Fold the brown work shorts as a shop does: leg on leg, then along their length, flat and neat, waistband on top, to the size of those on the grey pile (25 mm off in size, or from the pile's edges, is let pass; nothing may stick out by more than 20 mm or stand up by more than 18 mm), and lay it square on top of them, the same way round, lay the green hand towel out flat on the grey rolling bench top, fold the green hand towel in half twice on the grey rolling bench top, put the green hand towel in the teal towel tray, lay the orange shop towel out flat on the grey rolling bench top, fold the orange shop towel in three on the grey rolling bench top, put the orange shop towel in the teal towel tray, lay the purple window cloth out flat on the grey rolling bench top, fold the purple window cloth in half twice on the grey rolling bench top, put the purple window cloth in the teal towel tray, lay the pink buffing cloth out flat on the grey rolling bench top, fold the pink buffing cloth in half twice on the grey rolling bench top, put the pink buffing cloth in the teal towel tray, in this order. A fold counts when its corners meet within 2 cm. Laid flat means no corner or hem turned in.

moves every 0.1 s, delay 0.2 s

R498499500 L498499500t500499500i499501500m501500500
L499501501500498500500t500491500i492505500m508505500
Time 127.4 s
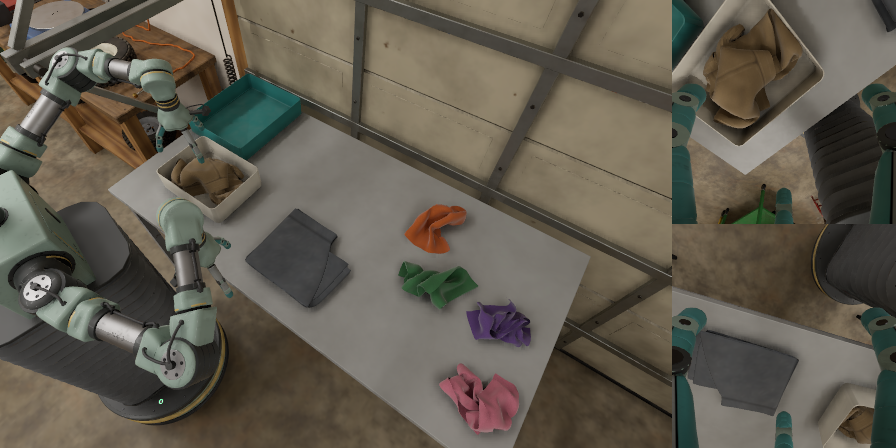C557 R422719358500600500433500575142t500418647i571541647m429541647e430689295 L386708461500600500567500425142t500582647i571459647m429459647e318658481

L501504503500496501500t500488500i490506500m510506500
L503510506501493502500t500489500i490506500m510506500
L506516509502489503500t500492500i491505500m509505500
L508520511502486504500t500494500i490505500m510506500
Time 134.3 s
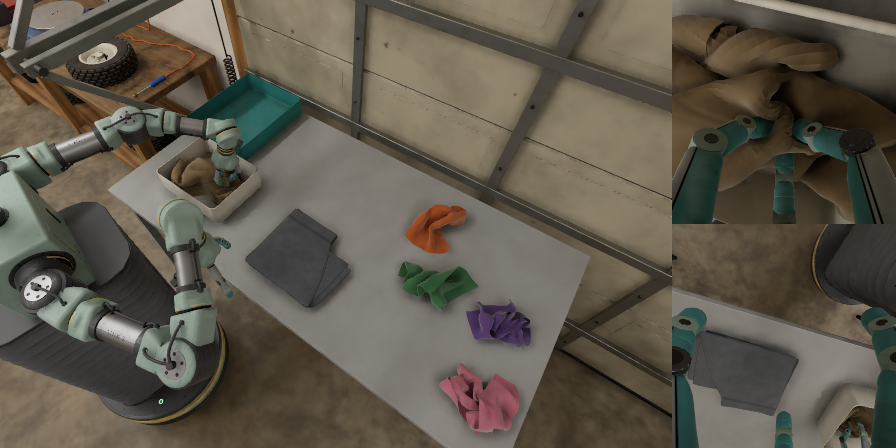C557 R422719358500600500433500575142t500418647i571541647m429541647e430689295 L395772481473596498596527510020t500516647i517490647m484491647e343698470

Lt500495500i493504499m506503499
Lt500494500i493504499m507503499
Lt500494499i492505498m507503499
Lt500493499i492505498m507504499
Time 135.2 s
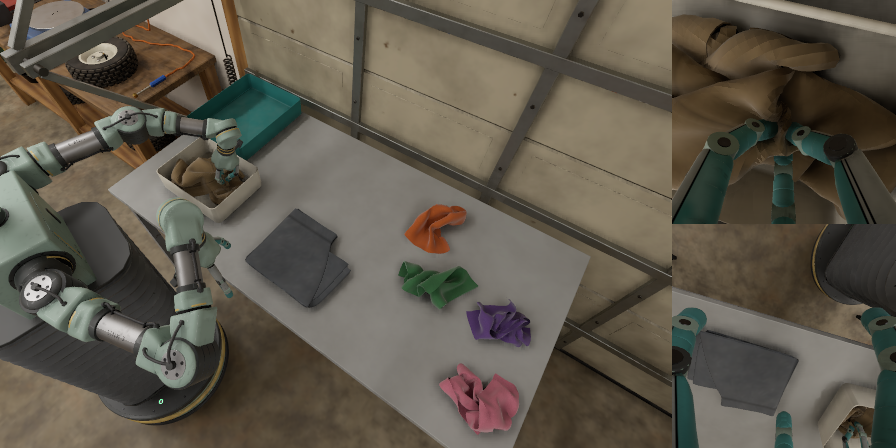C557 R422719358500600500433500575142t500418647i571541647m429541647e430689295 L395772481473596498596527510005t500508647i511494648m490494648e343698470

Li458524457
Lt500466473
Lm541524457
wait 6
R498494500e500495501 L497495500e503497496
R499487500e501489502 L497488500e503491496
R499479500e501480501 L498479499e504482496
R498472500e501474502 L498472499e503477496
R498467500e501470502 L497467499i459524458e503472496
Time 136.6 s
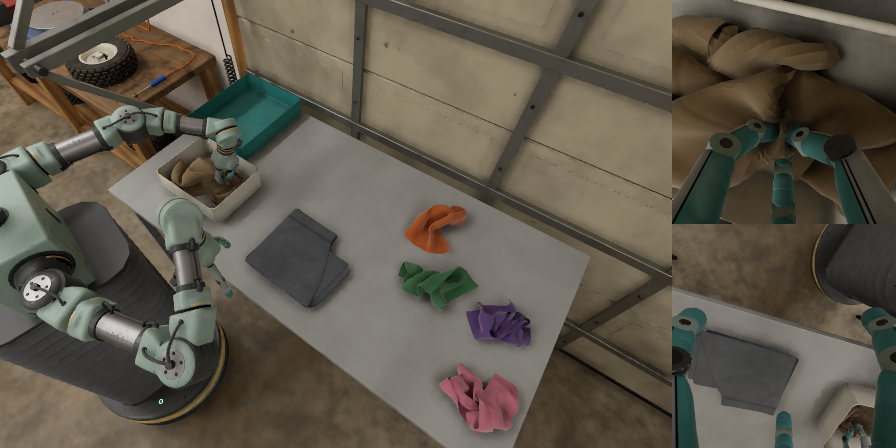C557 R422718358500600500433500575142t500418647i571541647m429541647e430687295 L395770481473596498596527510004t500507647i510494648m491494648e343697470

R498466500e501470503 L497465499e503472497
R498467501e501470503 L497466500e503472496
R498472500e501473502 L498471500e504475495
R498473500e501473501 L498473500e504476495
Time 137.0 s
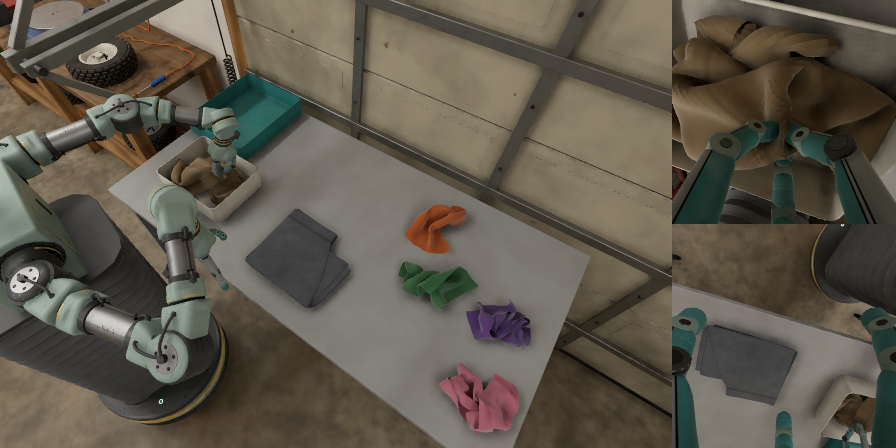C557 R422705358500600500433500575142t500418647i571541647m429541647e430674295 L395758481473596498596527510004t500507647i510494648m491494648e343683471

R499472500e501473501 L498472499e504476495
R498471500e501473502 L497471499e504476496
R498471500e501473502 L497471499e504475496
R498475500e501475501 L497474500e504478495
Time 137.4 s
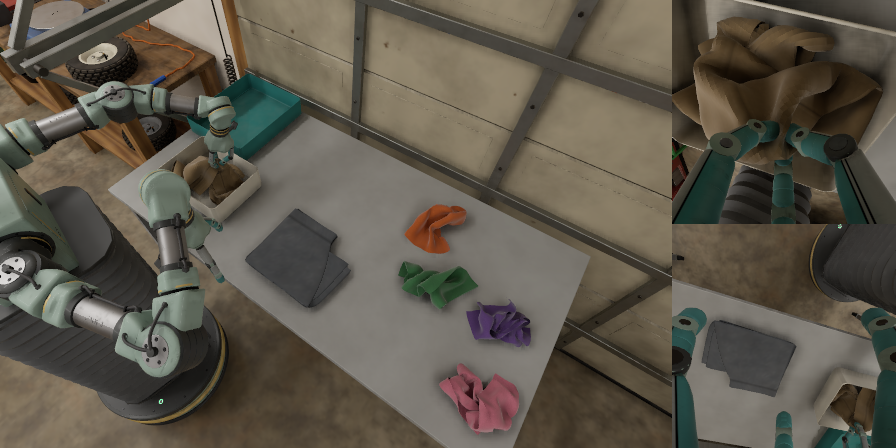C557 R422697358500600500433500575142t500418647i571541647m429541647e430667295 L395749481473596498596527510004t500507647i510494648m491494648e343676471

R498480500e500479500 L498480500e504483494
R498489500e501488500 L498488499e505491495
hold
L497498499
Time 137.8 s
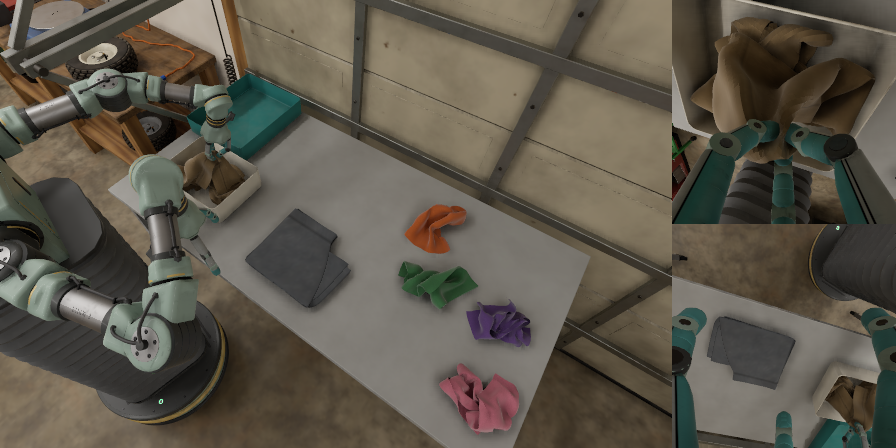C557 R422687358500600500433500575142t500418647i571541647m429541647e430656294 L395739481473596498596527510004t500507647i510494648m491494648e343665470

hold
hold
hold
hold
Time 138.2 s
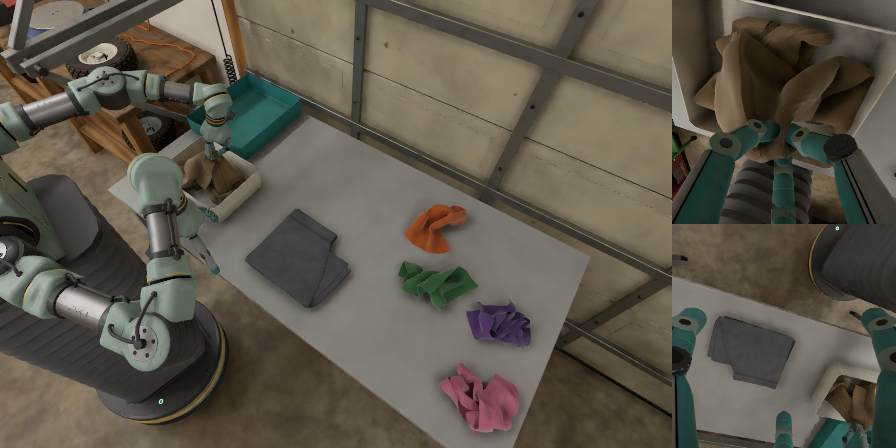C557 R422687358500600500433500575142t500418647i571541647m429541647e430656294 L395739481473596498596527510004t500507647i510494648m491494648e343665471

hold
L496490499
L495482499
L494470498
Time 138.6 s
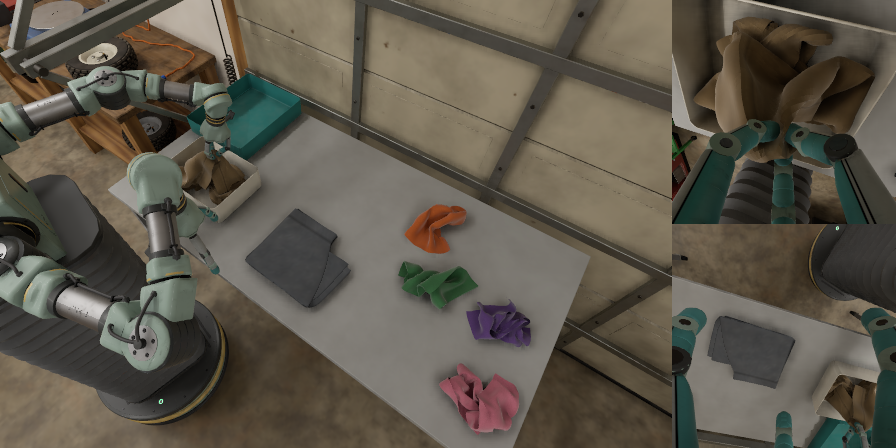C557 R422687358500600500433500575142t500418647i571541647m429541647e430656294 L395739481473596498596527510004t500507647i510494648m491494648e342665471

L493462498
L493453497
L493448496
L493446495
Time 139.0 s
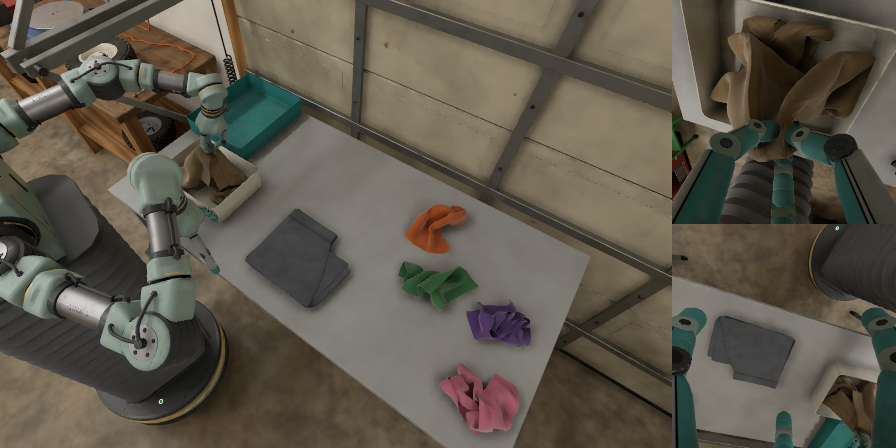C557 R422687358500600500433500575142t500418647i571541647m429541647e430656294 L394729481473596498596527510004t500507647i510494648m491494648e340659473

L494446495
L494446495500502498500
L493446496500504495500
R498498500 L493446496501507492500
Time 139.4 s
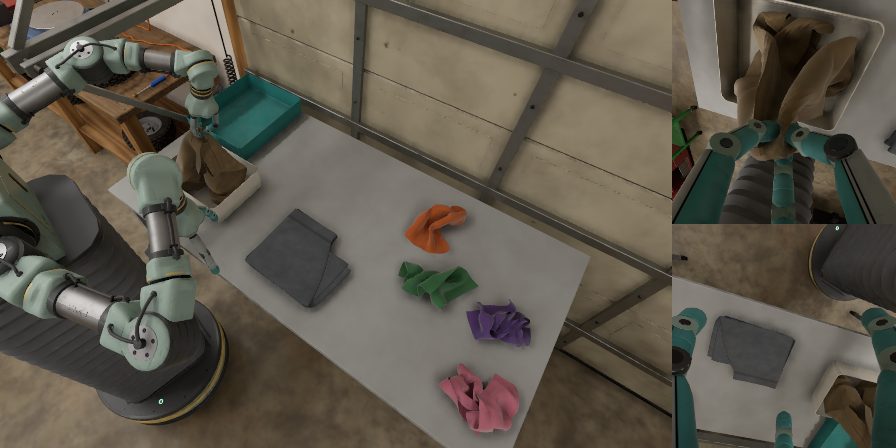C557 R422687358500600500433500575142t500418647i571541647m429541647e430656294 L393707479474597499596526510004t500507647i510494648m491494648e337643474

L493446495502509489500
L495446493503510487500
L495446491503511487500
L495447491503511487500
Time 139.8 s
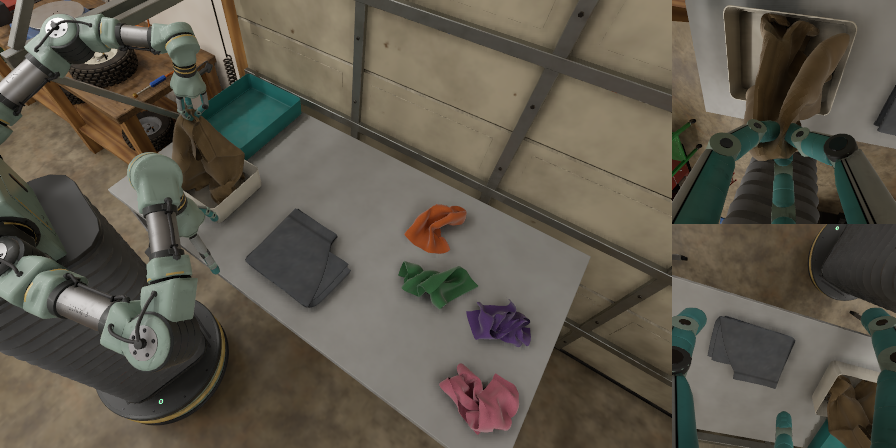C557 R422687358500600500433500575142t500418647i571541647m429541647e430656294 L391688477487599503599513500004t500507647i510494648m491494648e328630477

L495446492503511487500
L495446494503511487500
L496445495503511487500
L497445495503511487500
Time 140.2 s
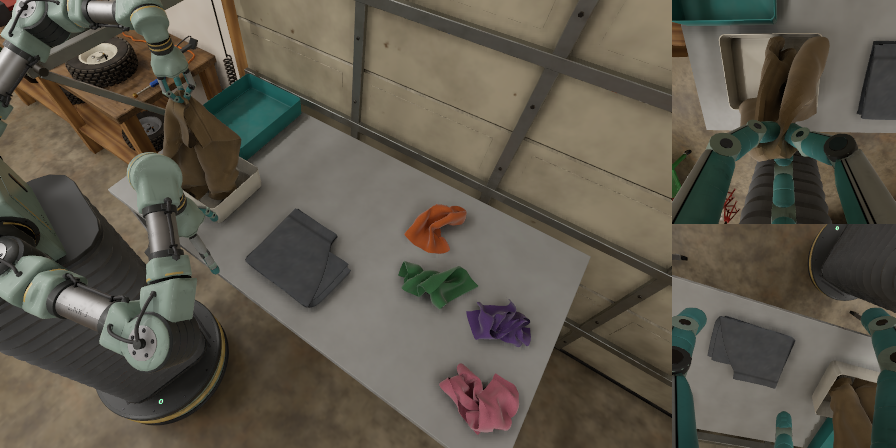C557 R422687358500600500433500575142t500418647i571541647m429541647e430656294 L391672475502600507599499488004t500507647i510494648m491494648e320622478

L499445493503511486500
L498446492503511486500m541524458
L497448492503511487500
L496449492503511487500
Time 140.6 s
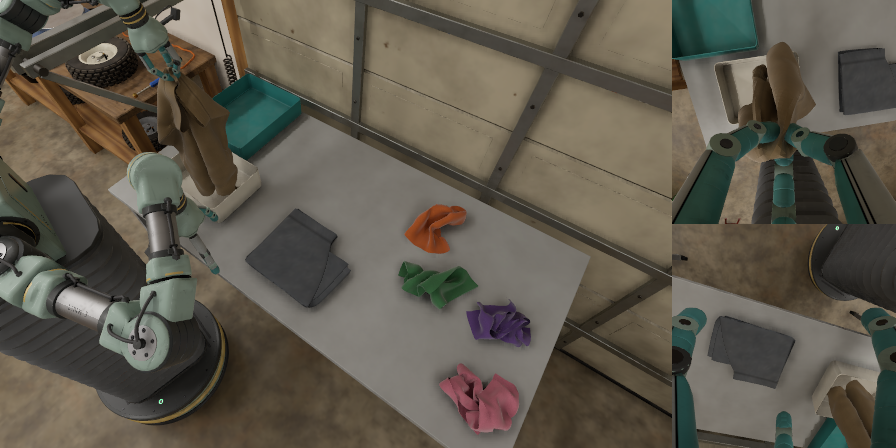C557 R422687358500600500433500575142t500418647i571541647m429541647e430656294 L392650472522597510594481472004t500507647i510493648m491495648e311611477

L497450492503510487500
L498452492502510487500
L499457492502509489500
L499464494502508491500
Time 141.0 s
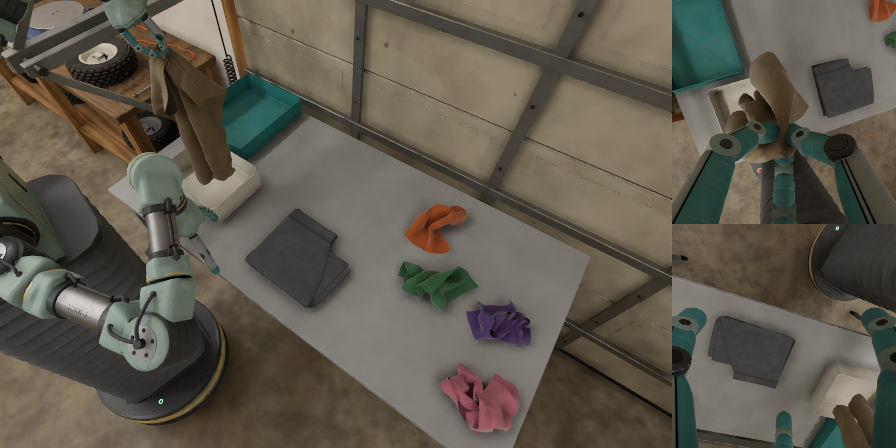C557 R422687358500600500433500575142t500418647i571541647m429541647e430656294 L392632469539592510586468459004t500507647i509493648m491495648e305606475

L499473496502506493500
L499483498
L498492499
L498497499500500499500
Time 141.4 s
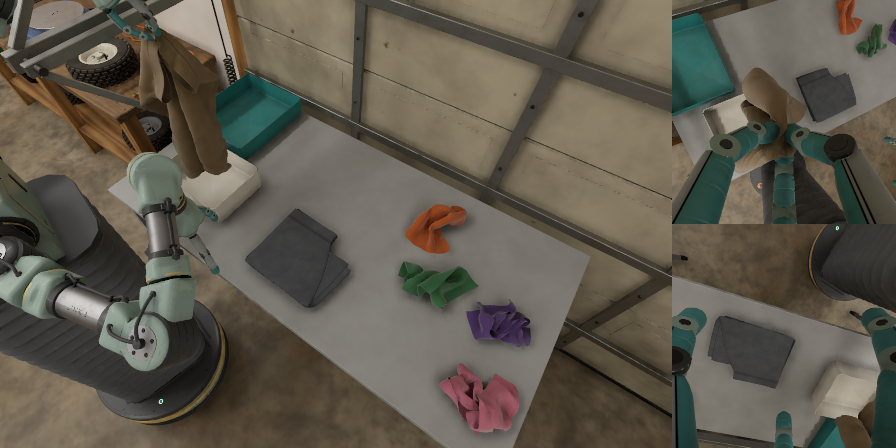C557 R422687358500600500433500575142t500418647i571541647m429541647e430656294 L392622468547588508579462452004t500507647i509493648m491495648e303603474

hold
hold
hold
hold
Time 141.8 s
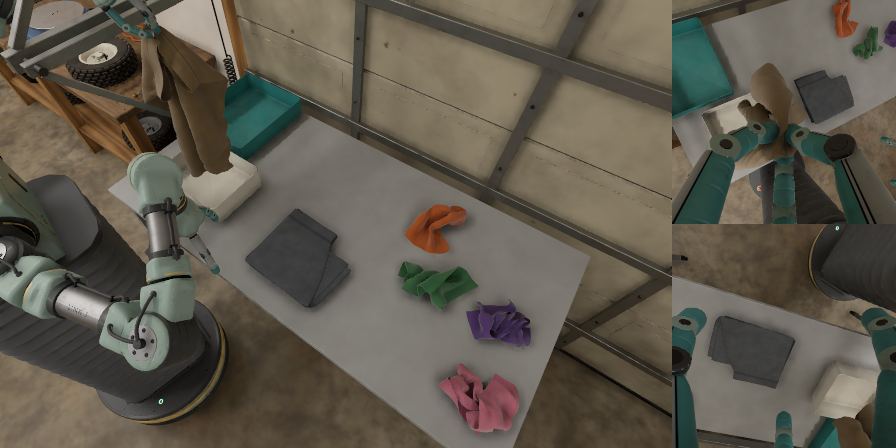C557 R422687358500600500433500575142t500418647i571541647m429541647e430656294 L393621467548587508578461452004t500507647i509493648m491495648e302603474

hold
hold
hold
hold
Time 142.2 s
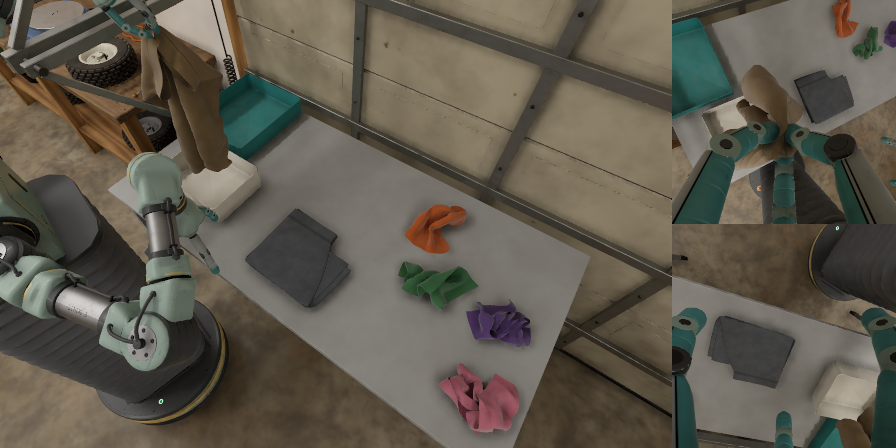C557 R422687358500600500433500575142t500418647i571541647m429541647e430656294 L393621467548587508578461452004t500507647i509493648m491495648e302603474

hold
hold
L497498500
hold
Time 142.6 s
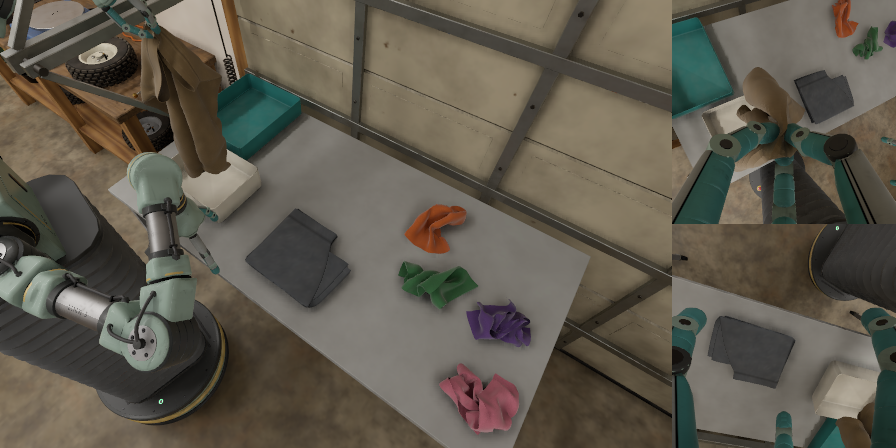C557 R422687358500600500433500575142t500418647i571541647m429541647e430656294 L393621467548587508578461452004t500507647i509493648m491495648e302603474

hold
hold
hold
hold
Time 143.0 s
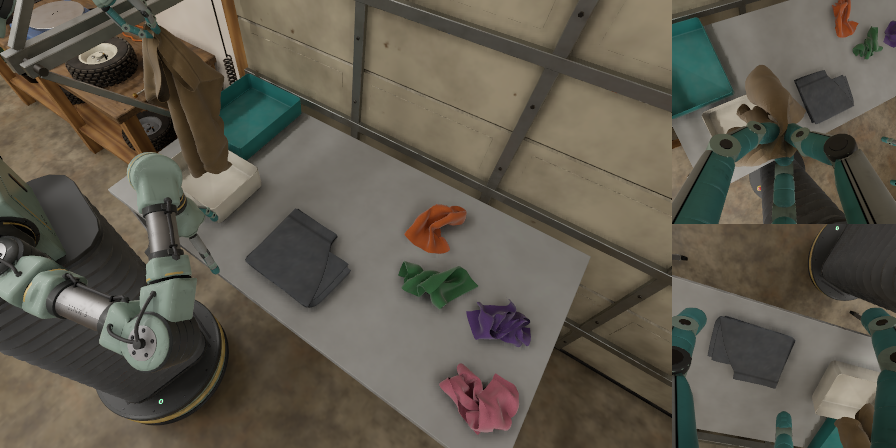C557 R422687358500600500433500575142t500418647i571541647m429541647e430656294 L392621467548587508578461452004t500507647i509493648m491495648e302603474

hold
hold
hold
hold
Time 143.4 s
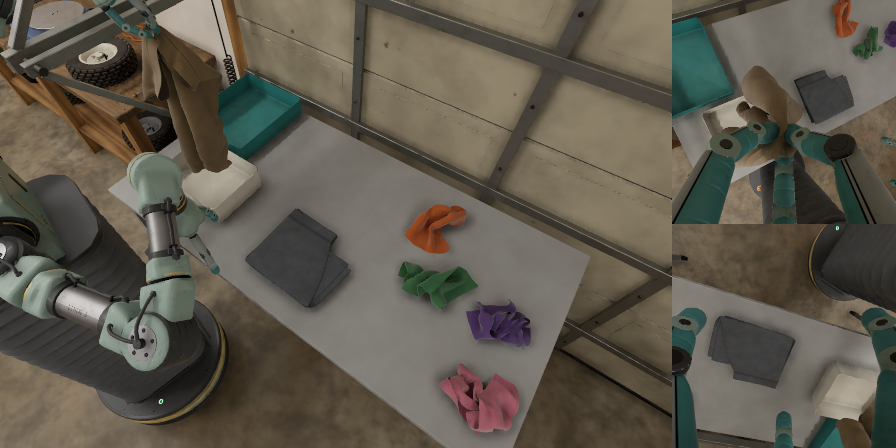C557 R422687358500600500433500575142t500418647i571541647m429541647e430656294 L392621467548587508578461452004t500507647i509493648m491495648e302603474

hold
hold
hold
hold
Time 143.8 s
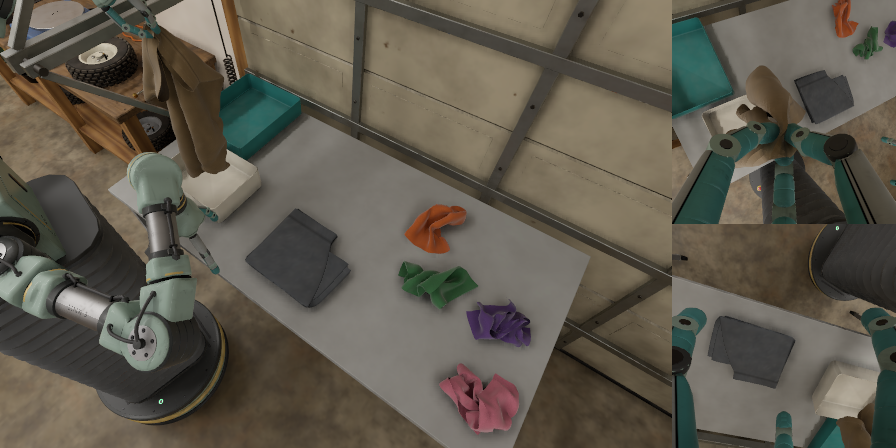C557 R422687358500600500433500575142t500418647i571541647m429541647e430656294 L392621467548587508578461452004t500507647i509493648m491495648e302603474

hold
hold
hold
hold
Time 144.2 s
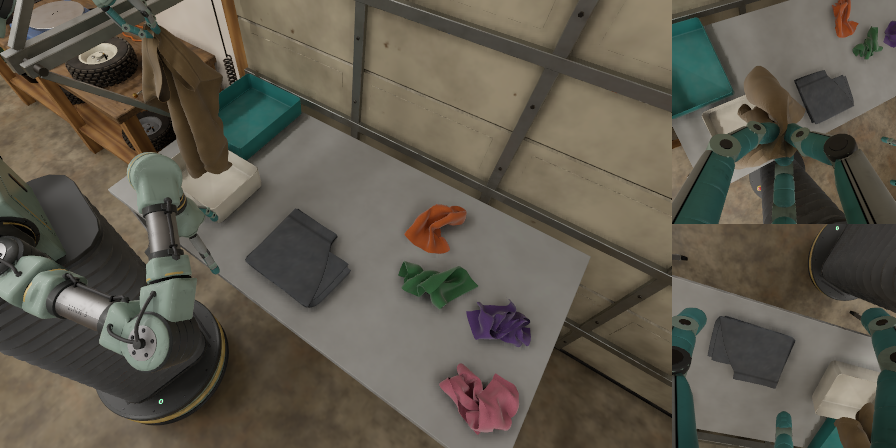C557 R422687358500600500433500575142t500418647i571541647m429541647e430656294 L392621467548587508578461452004t500507647i509493648m491495648e302603474

hold
hold
hold
hold
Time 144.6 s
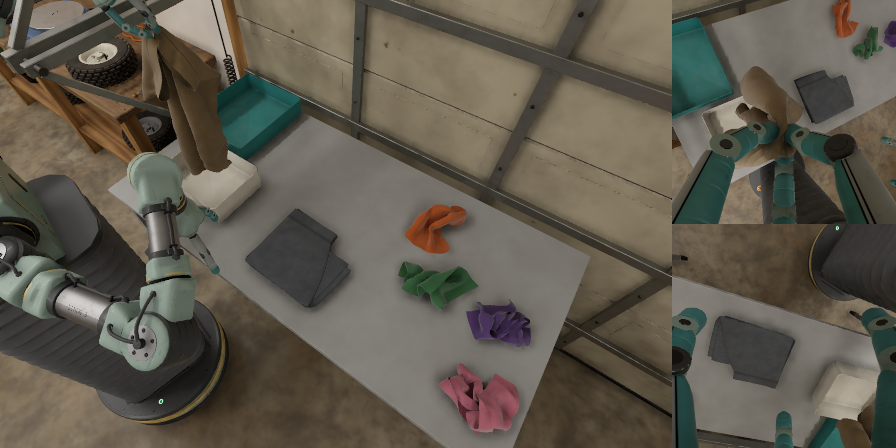C557 R422687358500600500433500575142t500418647i571541647m429541647e430656294 L392621467548587508578461452004t500507647i509493648m491495648e302603474

hold
hold
hold
hold
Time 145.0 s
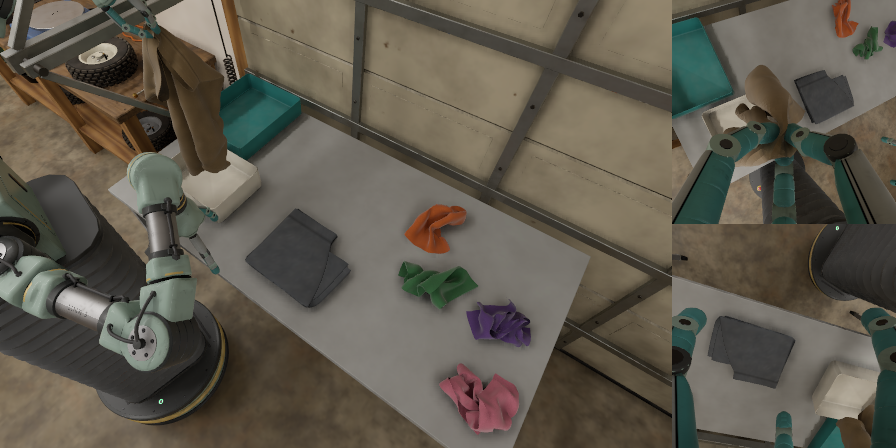C557 R422687358500600500433500575142t500418647i571541647m429541647e430656294 L392621467548587508578461452004t500507647i509493648m491495648e302603474

hold
hold
hold
hold
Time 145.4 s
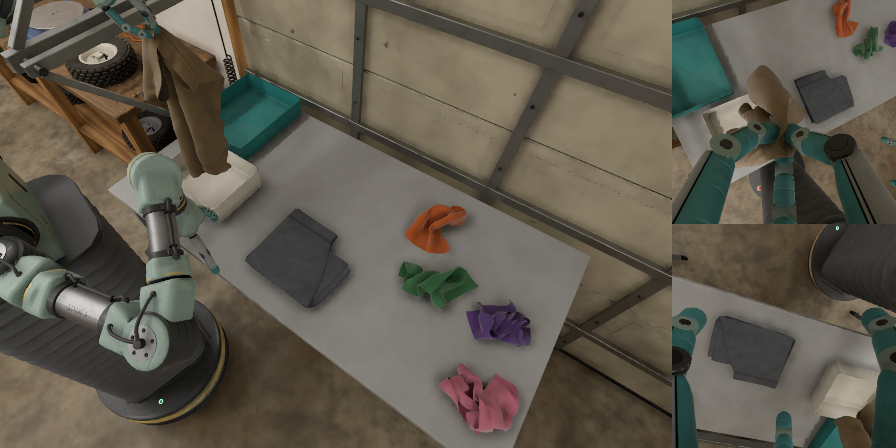C557 R422687358500600500433500575142t500418647i571541647m429541647e430656294 L392621467548587508578461452004t500507647i509493648m491495648e302603474

hold
hold
hold
hold
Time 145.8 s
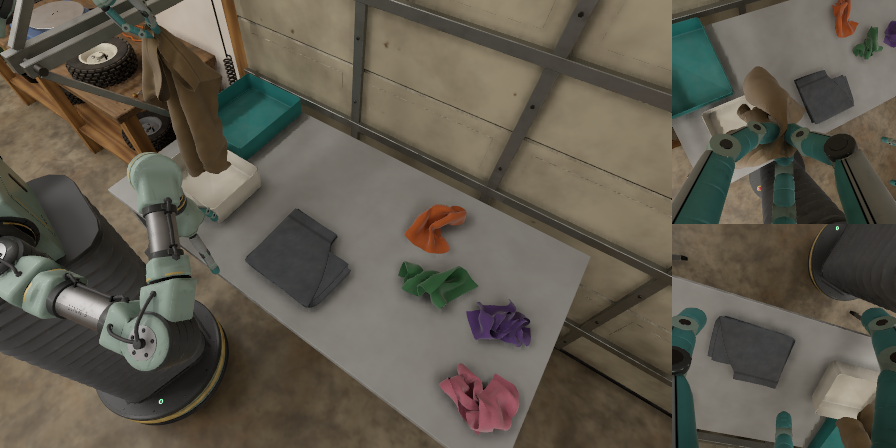C557 R422687358500600500433500575142t500418647i571541647m429541647e430656294 L392621467548587508578461452004t500507647i509493648m491495648e302603474

hold
hold
hold
hold
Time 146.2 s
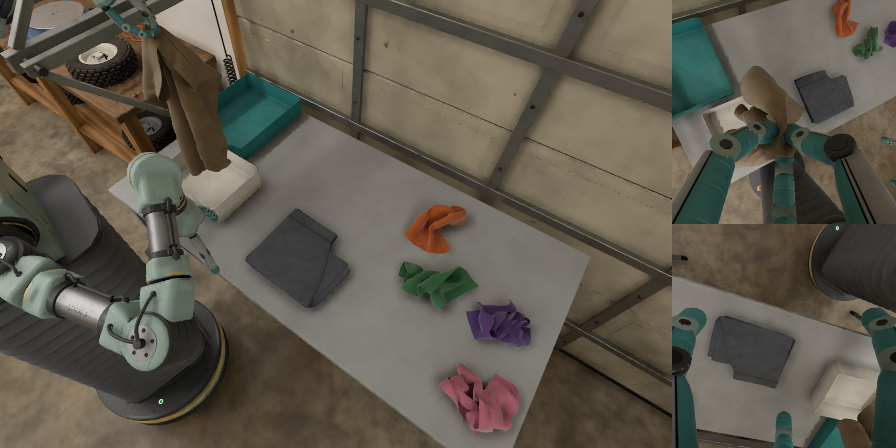C557 R422687358500600500433500575142t500418647i571541647m429541647e430656294 L392621467548587508578461452004t500507647i509493648m491495648e302603474

hold
hold
hold
hold
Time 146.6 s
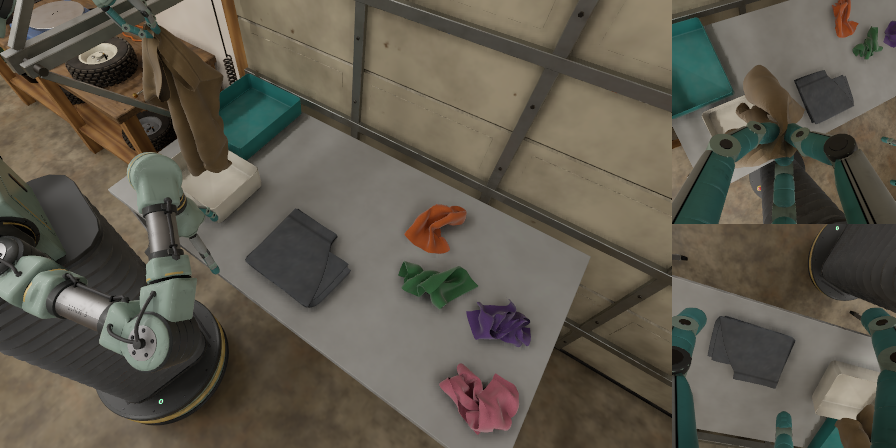C557 R422687358500600500433500575142t500418647i571541647m429541647e430656294 L392621467548587508578461452004t500507647i509493648m491495648e302603474

hold
hold
hold
hold
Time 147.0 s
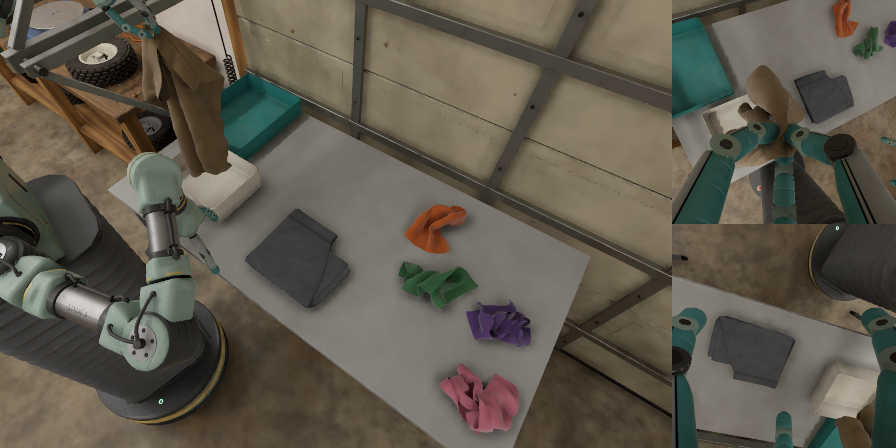C557 R422687358500600500433500575142t500418647i571541647m429541647e430656294 L392621467548587508578461452004t500507647i509493648m491495648e302603474

hold
hold
hold
hold
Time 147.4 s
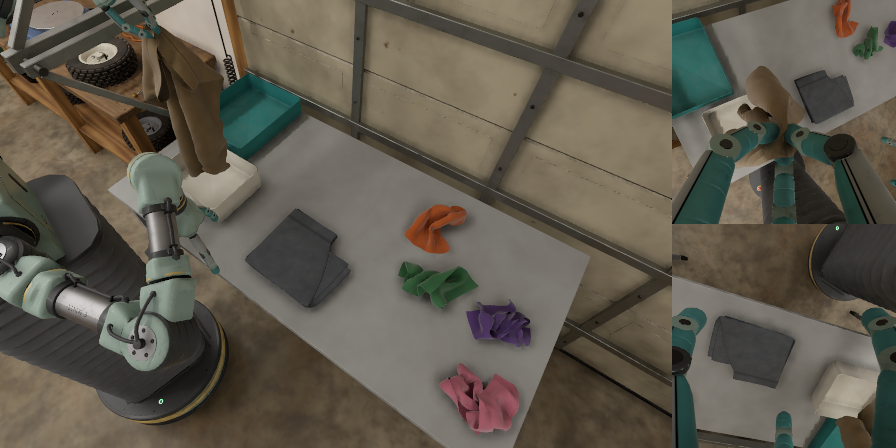C557 R422687358500600500433500575142t500418647i571541647m429541647e430656294 L392621467548587508578461452004t500507647i509493648m491495648e302603474

hold
hold
hold
hold
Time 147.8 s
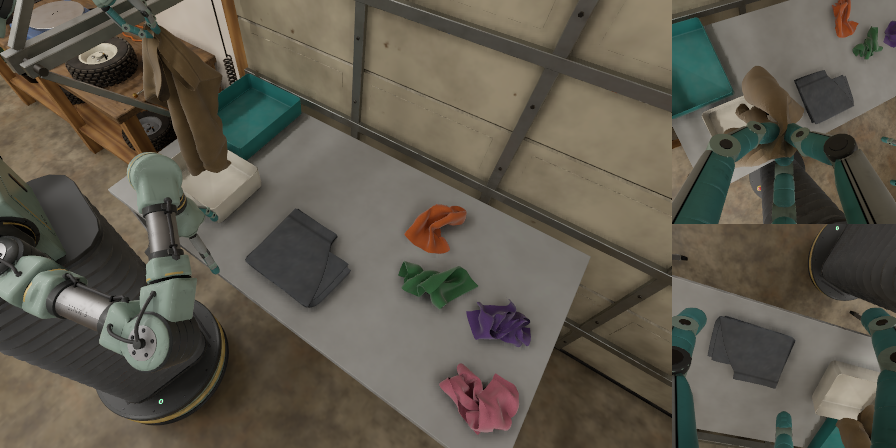C557 R422687358500600500433500575142t500418647i571541647m429541647e430656294 L392621467548587508578461452004t500507647i509493648m491495648e302603474

hold
hold
hold
hold
hold
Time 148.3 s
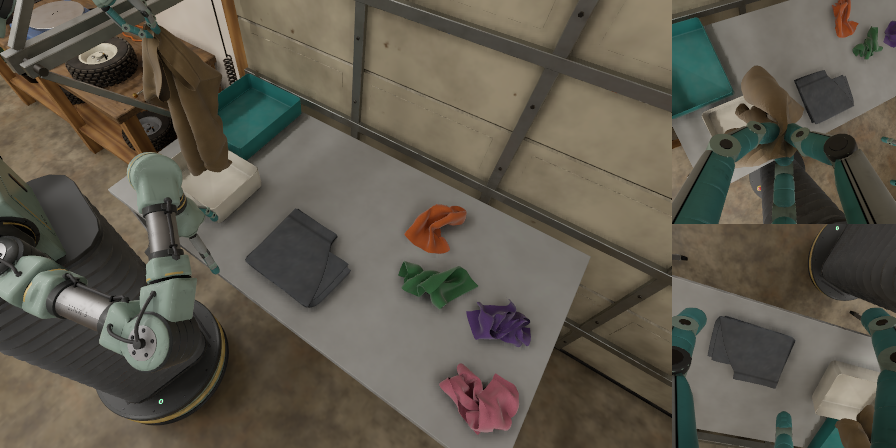C557 R422687358500600500433500575142t500418647i571541647m429541647e430656294 L392621467548587508578461452004t500507647i509493648m491495648e302603474

hold
hold
hold
hold
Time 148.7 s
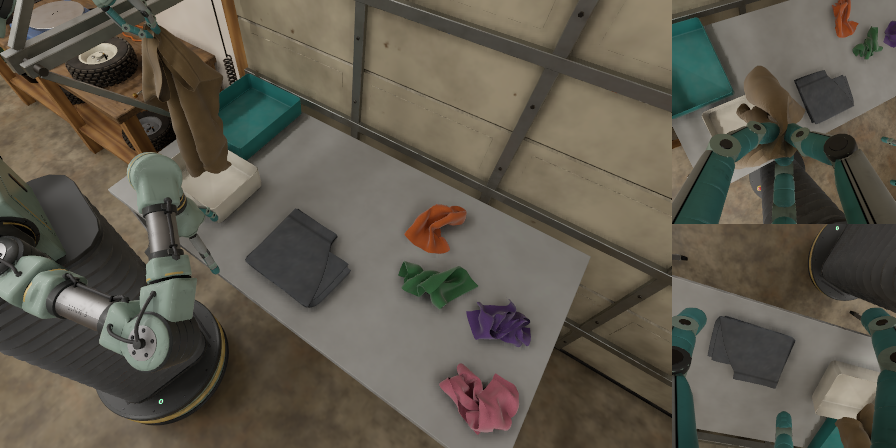C557 R422687358500600500433500575142t500418647i571541647m429541647e430656294 L392621467548587508578461452004t500507647i509493648m491495648e302603474

hold
hold
B500499500
B501494502
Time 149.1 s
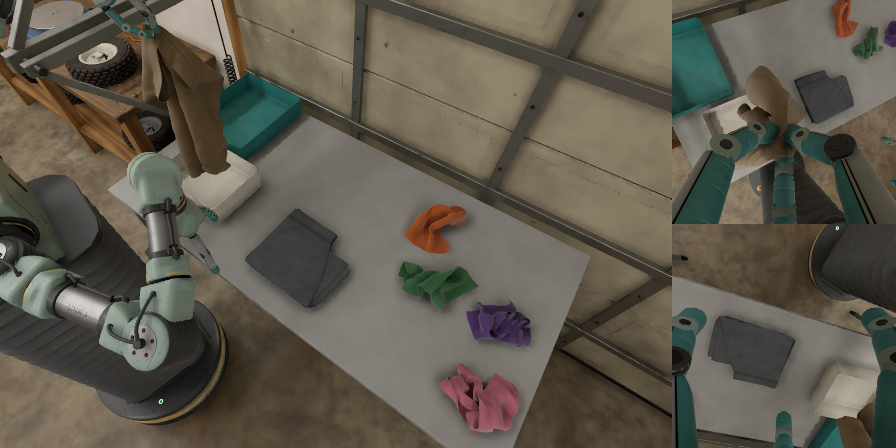C557 R422687358500600500433500575142t500418647i571541647m429541647e430656294 L392621467548587508578461452004t500507647i509493648m491495648e302603474

B502486505
B504478508
B505470510
B506463511
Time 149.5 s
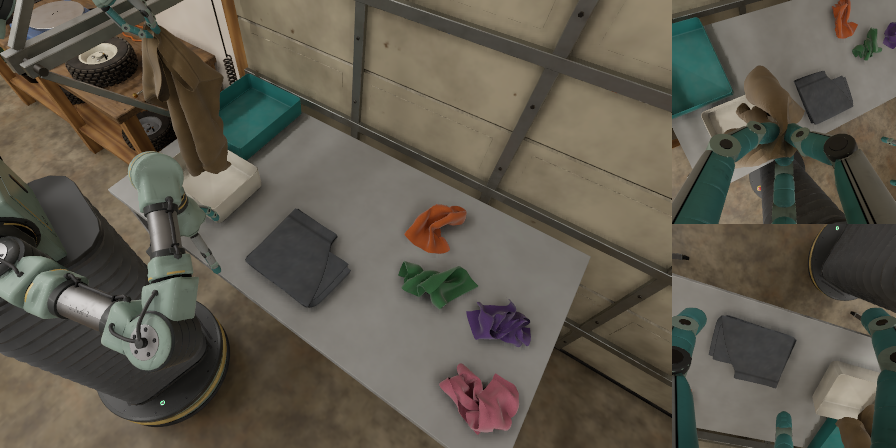C557 R423686358500600500433500574142t500418647i571541647m429541647e432656294 L393621467549587508579460453004t500507647i509493648m491495648e304603472

B507456514
B509450516
B510445518
B510442519
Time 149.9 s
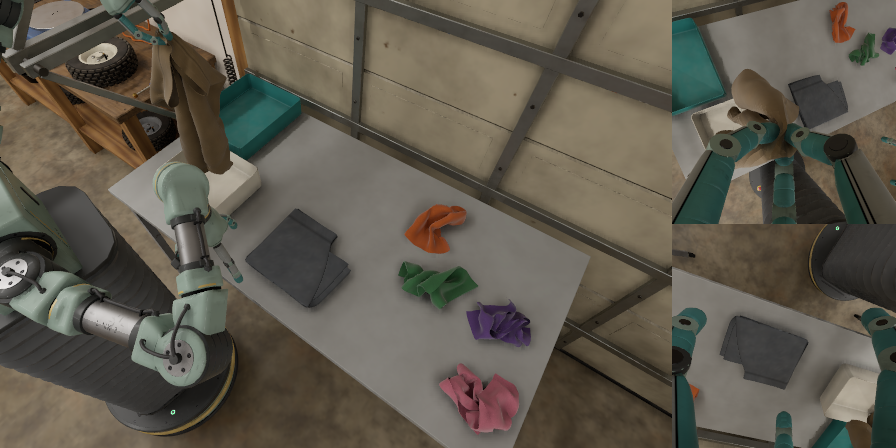C557 R439687350500600500430500571142t500418647i571541647m429541647e451656287 L404621458548587510581461456004t500507647i509493648m491495648e315603460

B511439520
B512437520
B512436521
B511436521
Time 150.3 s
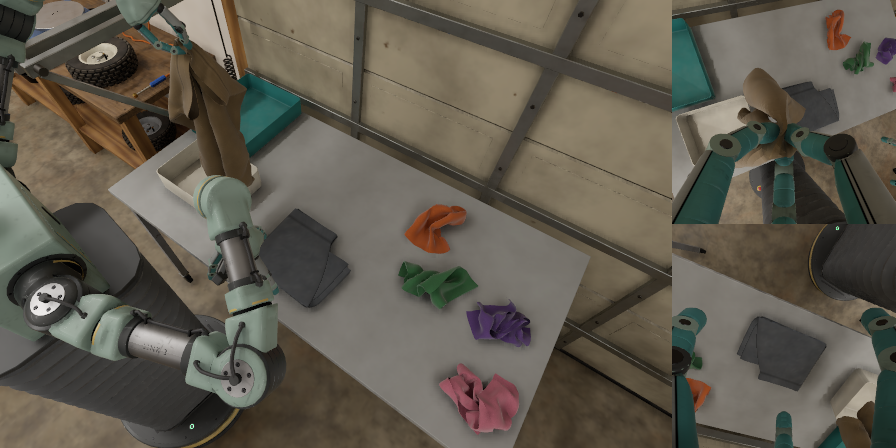C557 R457687344500600500426500568142t500418647i571541647m429541647e469656282 L417621450547587513583461460004t500507647i509493648m491495648e325603449

B511436521
B511438520
B510442519
B509446517
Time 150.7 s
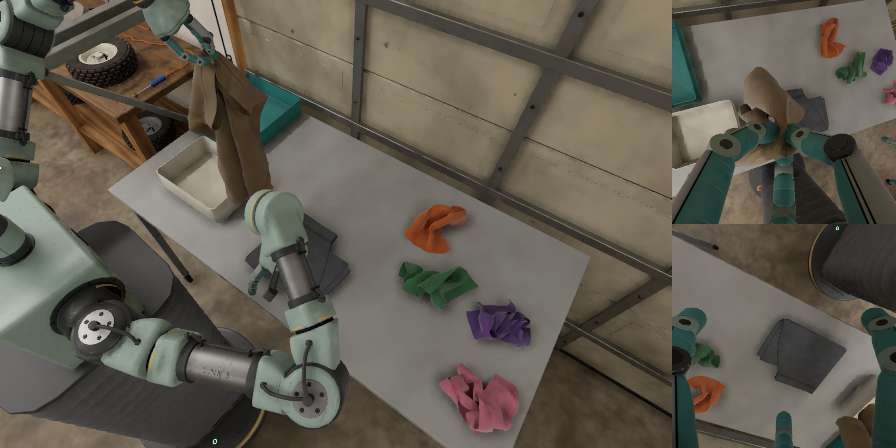C557 R482687336500600500422500563142t500418647i571541647m429541647e501656275 L435621439546587516585461465004t500507647i509493648m491495648e345603430

B508451516
B508457514
B506464512
B505470509
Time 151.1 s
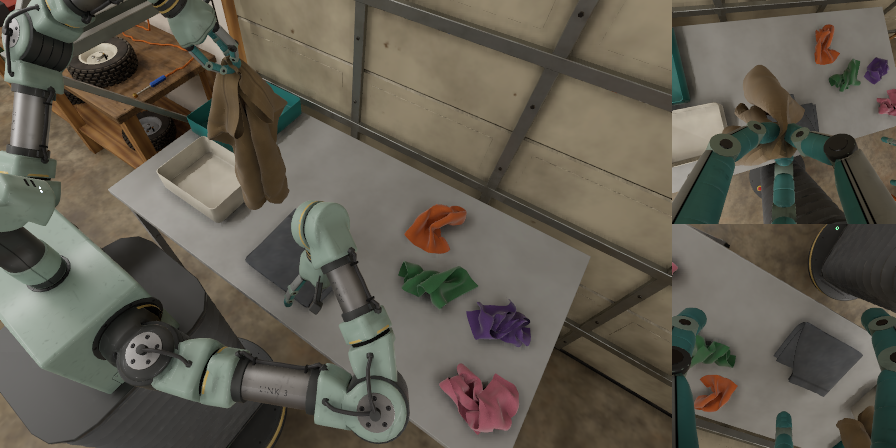C557 R500687331500600500419500559142t500418647i571541647m429541647e521656272 L448621432545587518587461469004t500507647i509493648m491495648e358603419

B504478507
B503486504
hold
hold
